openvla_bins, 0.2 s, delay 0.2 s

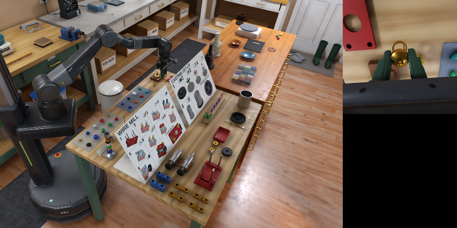R -53 -262 1754, -5 74 67, -50 56 -66, 27. Base. Camera 1064, 5 -74 -67

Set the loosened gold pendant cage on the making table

127 133 133 128 129 129 0 128 128 128
